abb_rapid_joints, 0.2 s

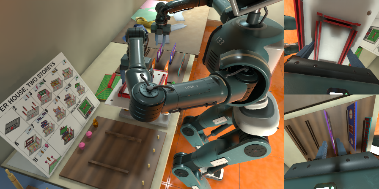R joints 101 70 -107 105 -88 83 -55, 430 -363 99, 0 0 -100, -100 0 0, 30. L joints 97 44 -86 113 -82 96 -20, 406 156 185, 0 0 -100, 100 -1 0, 102. Torso joints 301. Base. Camera 170 835 749, 23 -72 -65, -95 -30 0
T_ROB_R: MoveAbsJ [101.1,70.0,-106.9,105.0,-88.1,82.9,-55.5], vmax, fine, tool0;
T_ROB_R: g_MoveTo 30.3;
T_ROB_L: MoveAbsJ [97.4,43.6,-86.2,113.2,-81.5,96.3,-20.2], vmax, fine, tool0;
T_ROB_L: g_MoveTo 101.6;
Set_torso [300.9];
Set_base [0.0,0.0,0.0];

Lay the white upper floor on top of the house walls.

T_ROB_L: MoveAbsJ [97.7,34.0,-86.0,110.5,-81.0,95.4,-13.3], vmax, fine, tool0;
T_ROB_L: g_MoveTo 91.6;
